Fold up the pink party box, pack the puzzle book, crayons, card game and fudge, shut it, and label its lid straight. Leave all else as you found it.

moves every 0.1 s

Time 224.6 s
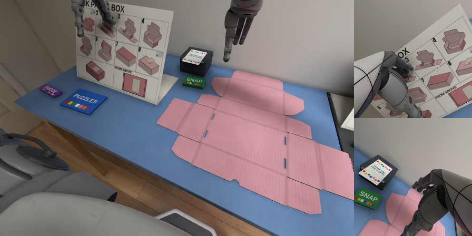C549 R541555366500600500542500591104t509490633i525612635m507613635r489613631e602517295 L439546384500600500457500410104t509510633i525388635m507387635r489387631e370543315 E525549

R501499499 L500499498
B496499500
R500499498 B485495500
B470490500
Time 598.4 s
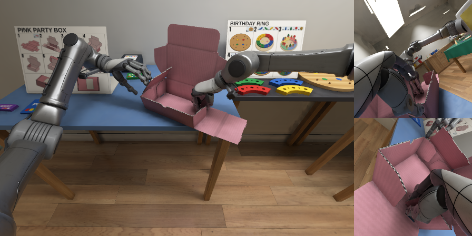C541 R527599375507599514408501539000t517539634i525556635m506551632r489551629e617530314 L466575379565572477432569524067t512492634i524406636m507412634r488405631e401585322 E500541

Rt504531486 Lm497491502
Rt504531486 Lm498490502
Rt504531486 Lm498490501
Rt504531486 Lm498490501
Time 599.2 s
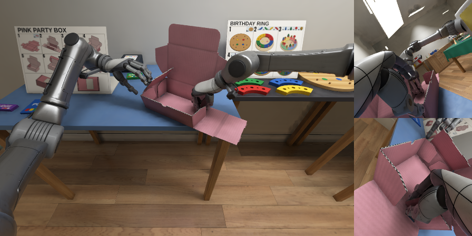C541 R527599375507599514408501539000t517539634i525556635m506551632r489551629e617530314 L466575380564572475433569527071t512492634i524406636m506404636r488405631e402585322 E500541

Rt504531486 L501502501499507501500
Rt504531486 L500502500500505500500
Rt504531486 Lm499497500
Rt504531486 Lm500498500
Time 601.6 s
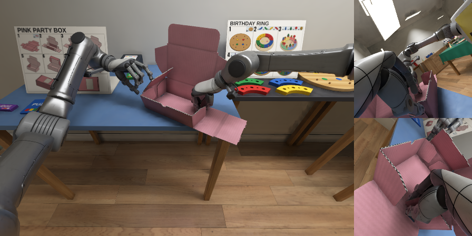C541 R527599375507599514408501539000t517539634i525556636m506551632r489551629e616530314 L467576382563572471434569530014t512492634i521463615m504461607r489405631e407581326 E500541

Rt504531486 L503500505i500502496m501506491
Rt504531486 L503500505i500502496m500503493
Rt504531486 L504501504i499501497m500501495
Rt504531486 L504500504i499501497m500500496
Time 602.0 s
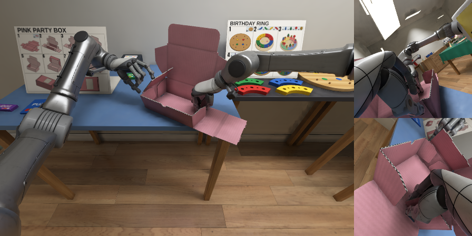C541 R527599375507599514408501539000t517539634i525556636m506551632r489551629e616530314 L468576384563573471434569530011t512492634i520465611m505465598r489405631e409579327 E500541

Rt504531486 L504500504i500501497m500500496
Rt504531486 L504500503i500501496m500499496
Rt504531486 L503501504
Rt504531486 L503501505i500501497m500500499
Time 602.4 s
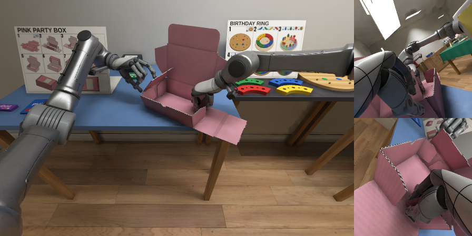C541 R527599375507599514408501539000t517539634i525556636m506551632r489551629e616530314 L469576386563572471434569530011t512492634i520466606m505464594r489405631e412577329 E500541

Rt504531486 L503501505i500501497
Rt504531486 L503500504i500500496
Rt504531486 L503501503
Rt504531486 L504501503i500500497
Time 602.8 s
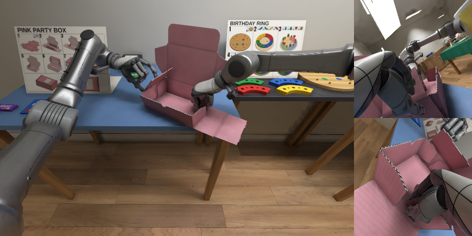C541 R527599375507599514408501539000t517539634i525556636m506551632r489551629e616530314 L470577388563572471434569530011t512492634i520466602m505464594r489405631e414575330 E500541

Rt504531486 L504501503i500500496
Rt504531486 L504500504i500500496
Rt504531486 L503501505i500500496
Rt504531486 L503500505i500500497
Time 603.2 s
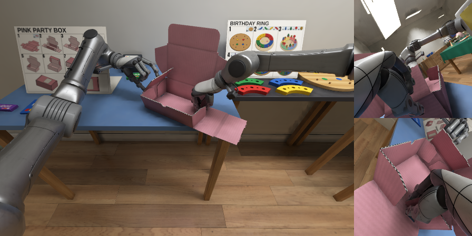C541 R527599375507599514408501539000t517539634i525556636m506551632r489551629e616530314 L471577391563572471434569530010t512492634i520466597m505464594r489405631e417572332 E500541

Rt504531486 L503500504
Rt504531486
Rt504531486 Li500500499
Rt504531486 L501500499
Rt504531486
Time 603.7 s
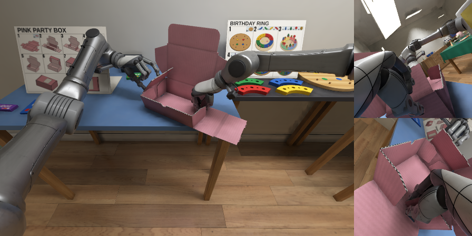C541 R527599375507599514408501539000t517539634i525556636m506551632r489551629e616530314 L472577392563573471434569530011t512492634i520466595m505464594r489405631e419570332 E500541

Rt504531486 Lt502485500i501493515m500490518r500518500
Rt504531486 Lt502488500i504459539m501455541r500516500
Rt504531486 Lt501495500i504452537m501459535r500511500
Rt504531486 Lt499505499i503458519m501462518r500498500
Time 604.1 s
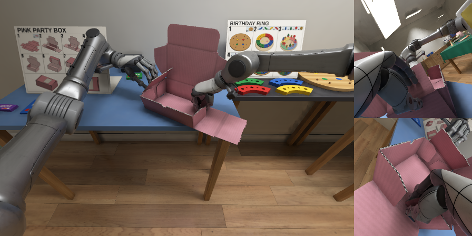C541 R527599375507599514408501539000t517539634i525556635m506551632r489551629e616530314 L472577392562573471434569530040t513482634i524427634m506425633r489420631e419569333 E500541

Rt504531486 Lt498510500i501475504m500480504r500490500
Rt504531486 Lt499509500i501477501m500485502r500487500
Rt504531486 Li500481500r500490500
Rt504531486 Li500486499m500496500
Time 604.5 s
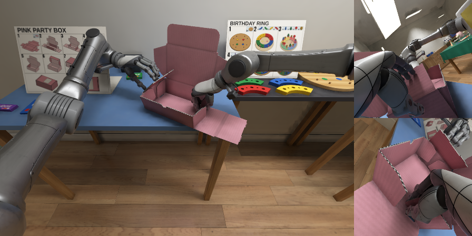C541 R527599375507599514408501538000t517539634i525556635m506551632r489551629e616530314 L472577392562573471434569530072t512492634i525400635m506407636r489406631e419569333 E500541

Rt504531486
Rt504531486 Li500498500
Rt504531486 Li500502500
Rt504531486 Li500504500
Rt504531486 Li500506500
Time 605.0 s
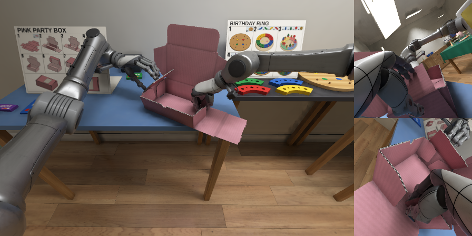C541 R527599375507599514408501538000t517539634i525556635m506551632r489551629e616530314 L472577392562573471434569530074t512492634i525398635m506406635r489406631e419569333 E500541

Rt504531486 Li500506501
Rt504531486 L502501498501500502500i500506501
Rt504531486 L504503496502499504500i500506501
Rt504531486 L504504495502498504500i500506500e492506497
